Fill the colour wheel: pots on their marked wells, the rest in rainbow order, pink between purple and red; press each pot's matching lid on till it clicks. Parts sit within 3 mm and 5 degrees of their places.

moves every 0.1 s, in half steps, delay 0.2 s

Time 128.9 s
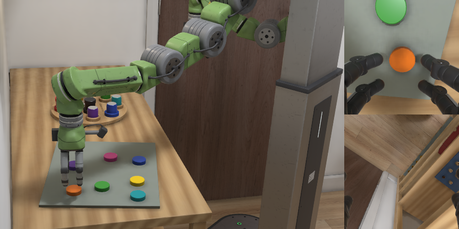C522 R532661795500600500440500420126t518426647i518574647m482574647r482426647e598627770 L444681585501600501513501401044t518530646i518470646m482470647r482530647e501618638

hold
L502516501
L504532499t500498500i500502500m500502500r500498500
L504538499t500496499i500506499m500507498r500494498
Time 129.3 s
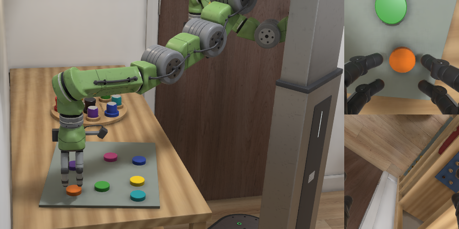C522 R532661795500600500440500420126t518426647i518574647m482574647r482426647e598626770 L444682585500600500514500401044t518530646i518470646m482470647r482530647e501619638

L504534501t500498500i500501500m500502500r500498500
L504524501t500494500i500506500m500506500r500494500
L504512501t500490501i500510501m500510501r500490501
L503504499t500489500i500511500m500511500r500489500
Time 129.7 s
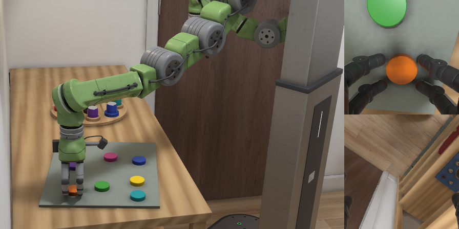C522 R532661795500600500440500420126t518426647i518574647m482574647r482426647e598627770 L445690585500600501514501401038t518527646i518473646m482474646r482526646e501619638

L504504501t500498500i500502500m500503500r500498500
Lt500491496i500514494m500515494r500486494
Lt500482492i500526488m500527488r500474488
L504500501t500477489i500532484m500533483r500468483
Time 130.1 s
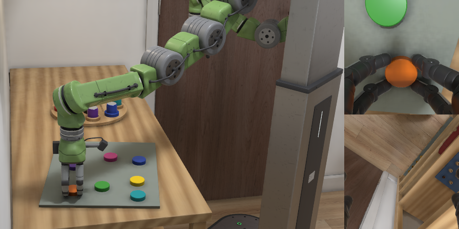C522 R532661795500600500440500420126t518426647i518574647m482574647r482426647e598627770 L444690585500600500514500401024t518520647i518480647m482480647r482520647e501619638

L503478505m500531485r500470485
L500454515
L494432538500502500500t499481491m500529485
L491426569500504500500
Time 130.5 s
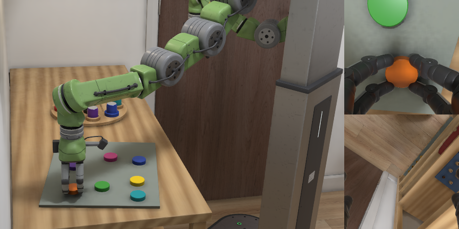C522 R531661795500600500440500420126t518426647i518574647m482574647r482426647e598627770 L444688585500600500514500401017t519516645i518483645m482484645r482517645e501620638

L486440594500504500500
L482464605501504498500
L479484609503504499500
L478492611503504499500
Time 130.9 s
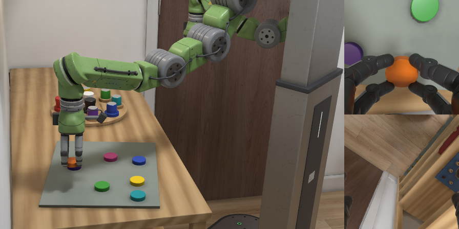C522 R532661795500600500440500420126t518426647i518574647m482574647r482426647e598626770 L442675600499600499511499401017t520516645i518483645m482484645r482517645e503624646

L480498611503504499500
L482498612503506499500
L483500610
L483502608500504500500
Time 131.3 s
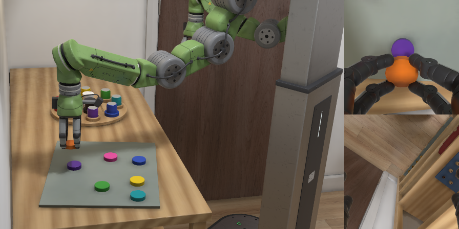C522 R532661795500600500440500420126t518426647i518574647m482574647r482426647e598626770 L437674623500600500508500400016t520515645i518483645m482484645r482517645e503629658

L481500607500504500500
L479498607502504501500
L478496604502504501500
L482498605503504499500
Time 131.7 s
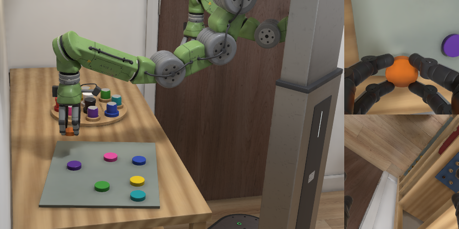C522 R532661795500600500440500420126t518426647i518574647m482574647r482426647e598626770 L433674646500600499505499400016t520515645i518483645m482484645r482517645e504632669

L484498606503504499500
L486498607502504501500e491498541
L486496605501504503500e489496541
L484496604502504501500i501529486m501529485r501470485e487492542
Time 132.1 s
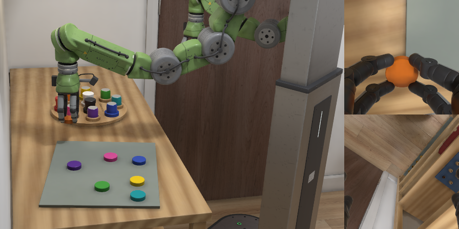C522 R532661795500600500440500420126t518426647i518574647m482574647r482426647e598626770 L428674668500600500503500400016t520515645i518483645m482484645r482517645e502633678

L483496603500504500500i501529486m501529485r501470485
L480496605500504500500i501529486m501529485r501470485
L482498605502504501500i501529485m501529485r501470485
L482498605502504501500t498482492i501529485m501529485r501470485
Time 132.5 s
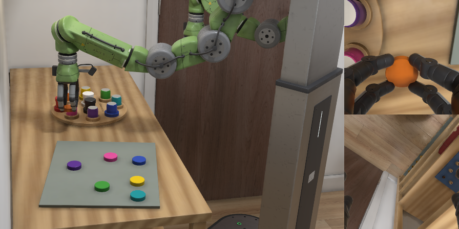C522 R532661795500600500440500420126t518426647i518574647m482574647r482426647e598626770 L425674690500600500500500400016t520515645i518483645m482484645r482517645e500631687

L484500606501504503500i502529485m502529485r502470485
L484500606501504503500i502529485m502529485r502470485
L483498608501504503500i502529485m502529485r502470485
L484496606502504501500i502529485m502529485r502470485
